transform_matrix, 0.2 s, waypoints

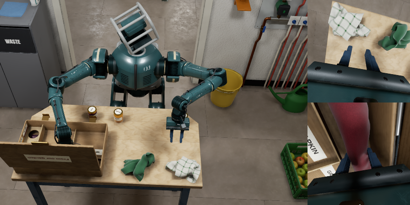R 634 -311 32, 24 0 -97, 97 0 24, 45. L 533 227 144, 34 -1 -94, -1 -100 1, 36. Base. Camera 1549 97 1586, -66 1 -75, -3 100 3
right matrix: -0.004 0.971 0.239 0.634 1.000 0.004 0.002 -0.311 0.001 0.239 -0.971 0.032; gripper: 0.045
left matrix: 0.939 -0.008 0.343 0.533 -0.005 -1.000 -0.008 0.227 0.343 0.006 -0.939 0.144; gripper: 0.036
base: 0.000 0.000 0.000

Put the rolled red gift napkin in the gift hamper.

right matrix: -0.004 0.971 0.239 0.633 1.000 0.003 0.001 -0.312 0.000 0.239 -0.971 0.030; gripper: 0.057
left matrix: 0.939 -0.008 0.343 0.533 -0.005 -1.000 -0.008 0.226 0.343 0.006 -0.939 0.144
